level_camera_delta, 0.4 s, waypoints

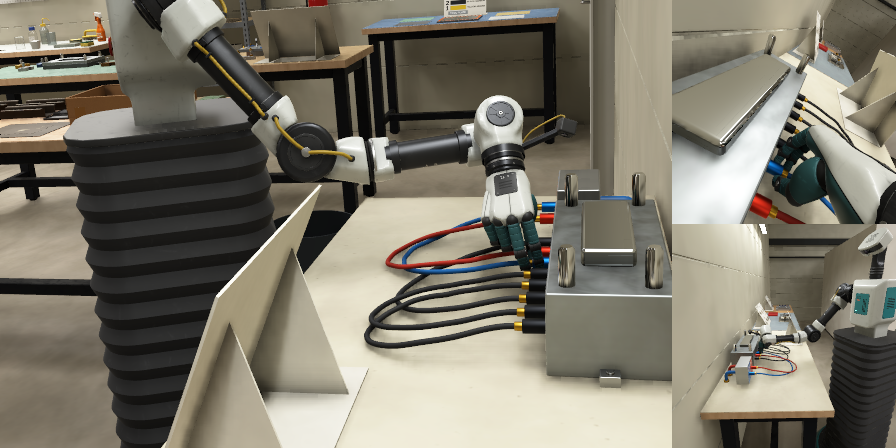R 256 466 1252, 20 98 -5, -26 0 -97, 11, tips 15 33 124, 25 60 126, 5 57 125, -10 42 56, -22 42 51. Base. Camera 521, -3 29 96, 100 9 0

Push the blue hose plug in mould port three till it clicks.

R492501499500501500489t504526489i497485494m500488494r500500501l500500500 B500500500
